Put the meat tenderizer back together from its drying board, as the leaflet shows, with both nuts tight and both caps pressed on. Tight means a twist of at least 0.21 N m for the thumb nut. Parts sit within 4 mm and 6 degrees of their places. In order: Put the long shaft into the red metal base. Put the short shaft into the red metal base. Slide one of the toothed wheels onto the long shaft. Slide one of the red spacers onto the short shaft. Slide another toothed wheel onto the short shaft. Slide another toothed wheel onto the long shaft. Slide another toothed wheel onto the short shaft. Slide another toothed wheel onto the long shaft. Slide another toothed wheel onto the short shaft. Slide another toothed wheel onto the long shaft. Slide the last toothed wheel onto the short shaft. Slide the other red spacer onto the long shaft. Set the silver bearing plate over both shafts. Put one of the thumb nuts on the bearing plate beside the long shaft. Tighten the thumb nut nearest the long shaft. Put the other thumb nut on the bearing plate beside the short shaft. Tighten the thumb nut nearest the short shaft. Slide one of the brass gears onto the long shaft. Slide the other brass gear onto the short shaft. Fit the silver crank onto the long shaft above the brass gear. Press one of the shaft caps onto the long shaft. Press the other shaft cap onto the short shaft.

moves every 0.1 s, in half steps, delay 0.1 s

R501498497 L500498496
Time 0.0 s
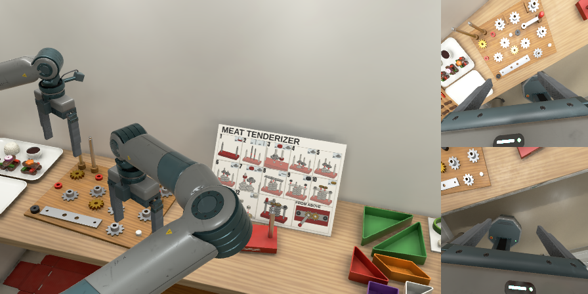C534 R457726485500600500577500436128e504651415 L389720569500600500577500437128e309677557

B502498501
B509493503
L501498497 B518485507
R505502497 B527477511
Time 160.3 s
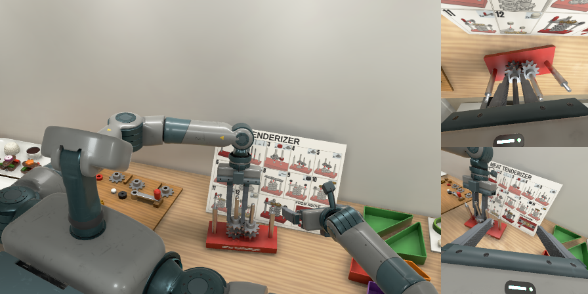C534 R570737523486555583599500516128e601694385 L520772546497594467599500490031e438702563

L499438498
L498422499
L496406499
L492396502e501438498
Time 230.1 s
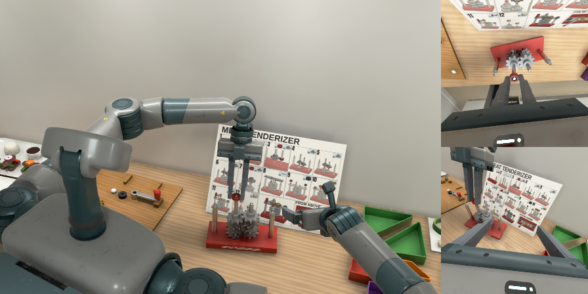C534 R570737523486555583599500516128e601695385 L520749546495594467599500485025e438691563

L498506499
hold
hold
hold
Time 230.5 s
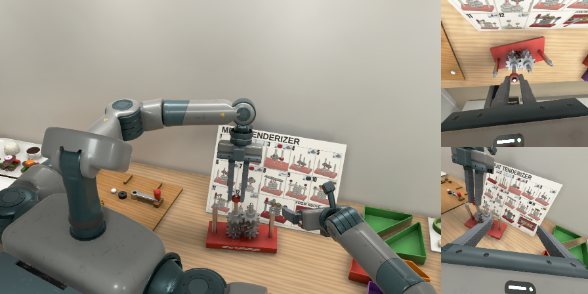C534 R570737523486555583599500516128e601695385 L520751546495594467599500485025e438692563

L498502499
L498504499
L498508499
L498512499
L499520498
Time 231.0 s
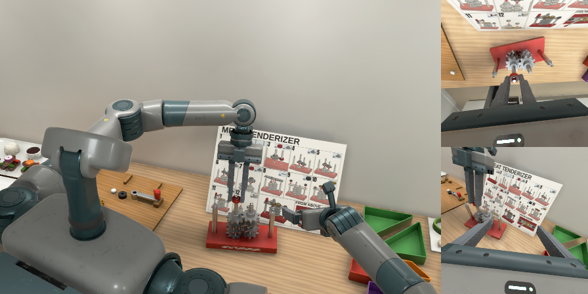C534 R570737523486555583599500516128e601695385 L520751546495594467599500485025e438692563

L499526498
L501532498
L501534496
L501532496
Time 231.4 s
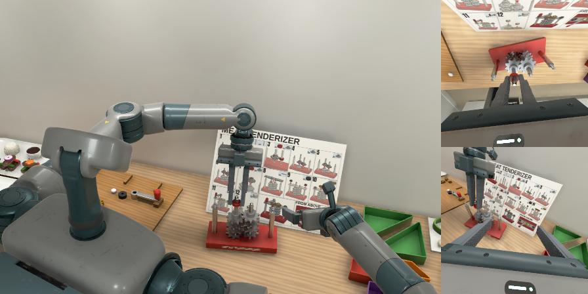C534 R570737523486555583599500516128e601695385 L520755546495594467599500485025e439695563

L499530496
L497526497
L495522497
L496516499
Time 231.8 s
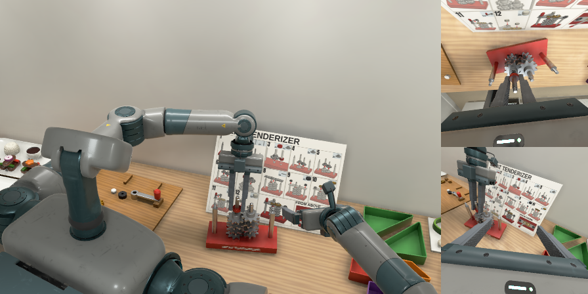C534 R570737523486555583599500516128e601695385 L520760545495594467599500485025e439698563

hold
hold
L496500499
hold
